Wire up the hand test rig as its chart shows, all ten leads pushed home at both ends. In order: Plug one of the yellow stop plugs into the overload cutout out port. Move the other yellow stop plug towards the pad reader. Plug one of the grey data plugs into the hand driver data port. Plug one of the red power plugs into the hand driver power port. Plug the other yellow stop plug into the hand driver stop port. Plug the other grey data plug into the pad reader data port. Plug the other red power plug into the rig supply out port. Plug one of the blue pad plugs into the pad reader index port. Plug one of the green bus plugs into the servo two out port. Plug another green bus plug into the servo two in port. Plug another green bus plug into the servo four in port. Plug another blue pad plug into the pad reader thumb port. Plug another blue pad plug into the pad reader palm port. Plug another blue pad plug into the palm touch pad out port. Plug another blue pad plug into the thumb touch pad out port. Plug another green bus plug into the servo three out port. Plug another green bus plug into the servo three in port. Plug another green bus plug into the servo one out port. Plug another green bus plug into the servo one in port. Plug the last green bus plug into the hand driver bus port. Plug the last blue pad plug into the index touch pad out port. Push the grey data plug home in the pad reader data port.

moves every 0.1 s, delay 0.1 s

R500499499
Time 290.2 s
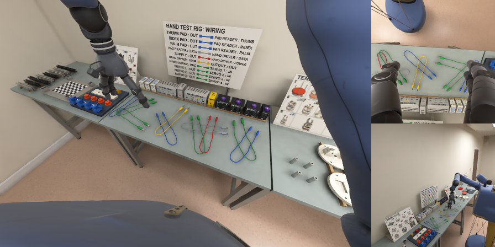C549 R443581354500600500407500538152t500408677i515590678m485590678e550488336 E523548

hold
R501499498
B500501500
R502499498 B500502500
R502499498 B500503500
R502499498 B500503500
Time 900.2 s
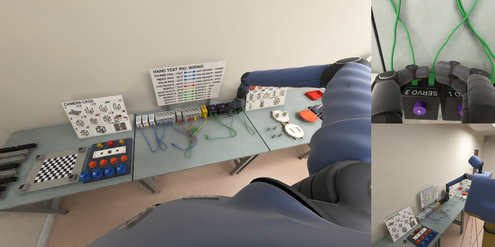C553 R608711438500600500402500479012t500481659i515515659m485517660e649565354 E488552

R499498498
hold
hold
hold
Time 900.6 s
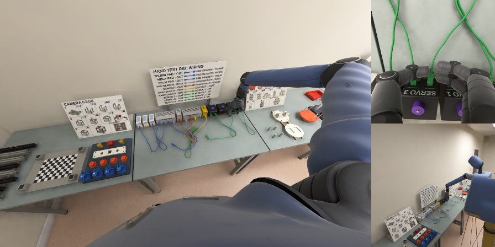C553 R608711437500600500402500479012t500482659i515516660m485517660e649565354 E488552

R499499499
R499500499
R499500498
R499499498
hold
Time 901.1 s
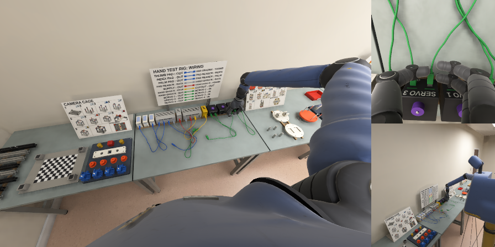C553 R608711437500600500402500479012t500482659i515516660m485517660e648566354 E488552

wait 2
R499498499
R498499500
R498499501
R499498501
R499498501
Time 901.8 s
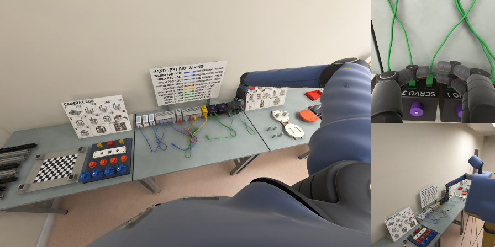C553 R607712438500600500402500479012t500482659i515516660m485517660e648566355 E488552

R499498501
R499498501
R499498501
R498498502
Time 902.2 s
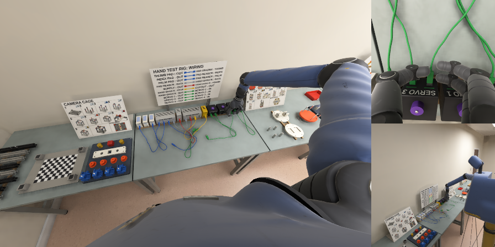C553 R607712439500600500402500479012t500482659i515516660m485517660e647566355 E488552

hold
R498498503
R498498504
R497497505
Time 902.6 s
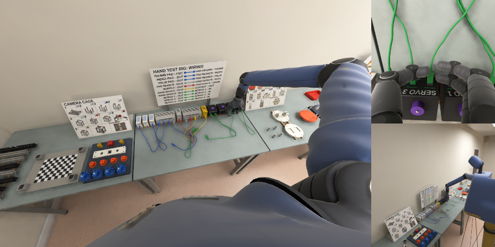C553 R607712439500600500402500479012t500482659i515516660m485517660e647566356 E488552

hold
R496498505
R496498506
R496497507
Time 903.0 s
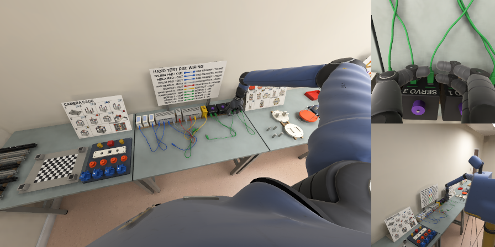C553 R607712440500600500402500480012t500482659i515516660m485517660e646567357 E488552

R495497507
R496498506
R496497506t500501500
R496497507
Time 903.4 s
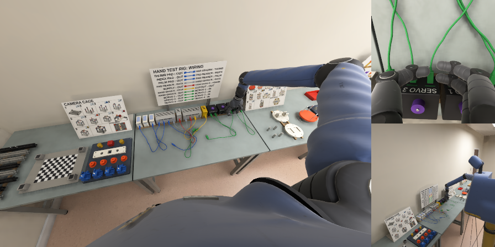C553 R607712441500600499402500480012t500482658i515516660m485517660e645567357 E488552

R499498499500500500500
hold
hold
hold
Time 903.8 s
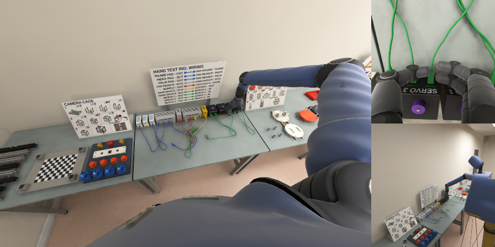C553 R608712440500600499402500480012t500482658i515516660m485517660e646567357 E488552

hold
hold
R499498500t500499500
hold
R498498501
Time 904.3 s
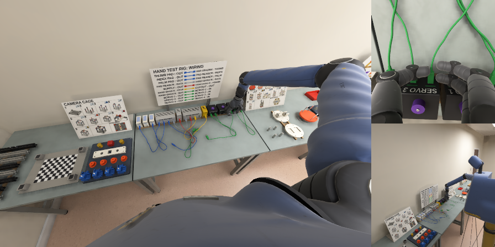C553 R608712440500600499402500480012t500482658i515516660m485517660e646567356 E488552

R498498502
hold
R498498503
Rt500500501
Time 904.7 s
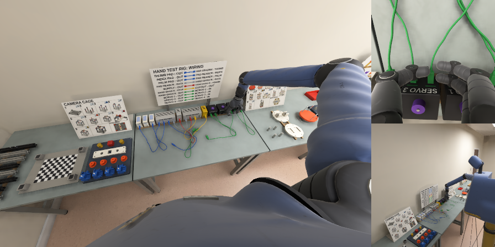C553 R607712441500600499402500480012t500482658i515516660m485517660e645567357 E488552

R498498504
hold
R497497504
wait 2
R498497501
R499497498
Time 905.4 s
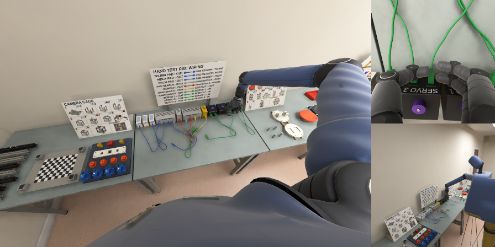C553 R608712441501600499402500480012t500482658i515516660m485517660e645567357 E488552

R500496496t500499501
R500494495
R500490494
R500487494t500500499
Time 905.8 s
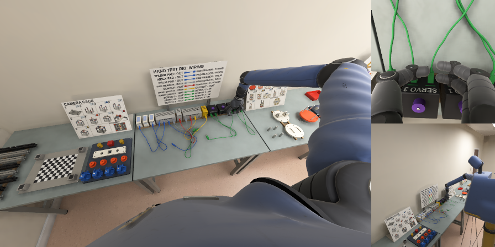C553 R608710439500600500402500480012t500482659i515516660m485517660e648566355 E488552

R501491495
R500496497
hold
hold
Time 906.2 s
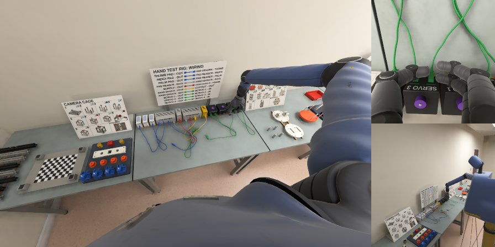C553 R608708438500600500402500480012t500482658i515516660m485517660e649565354 E488552

R500493497t500498500i500503500m500502500
R499486495t500496500i500505500m500504500
R495480490500499500500t500494500i500506500m500506500
R489477484500498500500
